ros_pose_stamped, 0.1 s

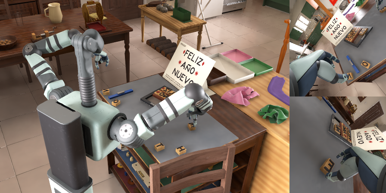R 556 -237 61, 0 0 -100, 62 78 0, 36, tips 12 6 104, 12 73 106, 6 37 62, -8 34 55. L 433 298 277, 0 0 -100, -97 26 0, 28, tips 13 -11 104, 13 -67 105, 5 -36 62, -8 -34 55. Base. Camera -661 -837 1108, 66 50 -55, 61 -79 0
right_pose: {position: {x: 0.5561, y: -0.2372, z: 0.0612}, orientation: {x: -0.329, y: -0.944, z: -0.002, w: 0.001}}
right_gripper: {position: 0.0364}
right_thumb: {thumb_x: 0.0122, thumb_y: 0.0059, thumb_z: 0.1045}
right_index: {index_x: 0.0124, index_y: 0.0726, index_z: 0.1055}
right_middle: {middle_x: 0.0057, middle_y: 0.0371, middle_z: 0.0619}
right_ring: {ring_x: -0.0082, ring_y: 0.0339, ring_z: 0.0552}
left_pose: {position: {x: 0.4332, y: 0.2984, z: 0.2770}, orientation: {x: 0.609, y: -0.793, z: 0.000, w: 0.002}}
left_gripper: {position: 0.0276}
left_thumb: {thumb_x: 0.0127, thumb_y: -0.0114, thumb_z: 0.1044}
left_index: {index_x: 0.0127, index_y: -0.0671, index_z: 0.1053}
left_middle: {middle_x: 0.0054, middle_y: -0.0361, middle_z: 0.0622}
left_ring: {ring_x: -0.0085, ring_y: -0.0338, ring_z: 0.0551}
base: {forward: 0.0000, left: 0.0000, turn_left: 0.000}

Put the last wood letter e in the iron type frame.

right_pose: {position: {x: 0.5571, y: -0.2370, z: 0.0526}, orientation: {x: -0.325, y: -0.946, z: 0.001, w: -0.002}}
right_thumb: {thumb_x: 0.0124, thumb_y: 0.0058, thumb_z: 0.1045}
right_index: {index_x: 0.0125, index_y: 0.0720, index_z: 0.1055}
right_middle: {middle_x: 0.0057, middle_y: 0.0371, middle_z: 0.0620}
right_ring: {ring_x: -0.0085, ring_y: 0.0337, ring_z: 0.0554}
left_pose: {position: {x: 0.4334, y: 0.2984, z: 0.2769}, orientation: {x: 0.609, y: -0.793, z: 0.001, w: 0.003}}
left_gripper: {position: 0.0274}
left_thumb: {thumb_x: 0.0129, thumb_y: -0.0116, thumb_z: 0.1044}
left_index: {index_x: 0.0122, index_y: -0.0669, index_z: 0.1053}
left_middle: {middle_x: 0.0055, middle_y: -0.0362, middle_z: 0.0618}
left_ring: {ring_x: -0.0085, ring_y: -0.0339, ring_z: 0.0546}
base: {forward: 0.0001, left: 0.0000, turn_left: 0.000}
